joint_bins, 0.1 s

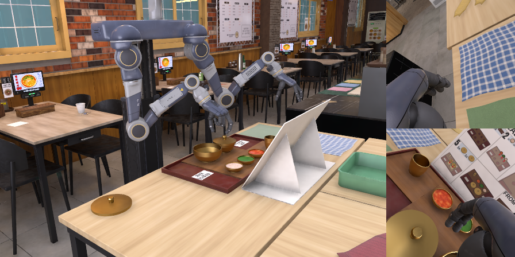R joints -52 6 -5 115 -21 -89 32, 331 63 124, 2 3 -100, 95 32 3, 51, tips 15 14 124, 23 79 125, 6 80 125, -10 40 66, -21 39 60. L joints 67 35 -15 93 27 -92 -21, 408 551 183, 0 0 -100, -94 -35 0, 96, tips 15 12 123, 21 -106 124, 4 -106 125, -13 -107 122, -28 -104 102. Torso joints 634. Base. Camera 1167 -1057 547, -64 72 -28, 75 66 -4

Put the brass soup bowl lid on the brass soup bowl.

135 123 134 135 132 127 120 134 128 128 128 128 128 128 128 128 128 128 128 128 128 128 128 128 128 128 128 128 128 128 255 128 128 128 128 128 128 128 128 128 128 128 128 128 128 128 128 128 128 128
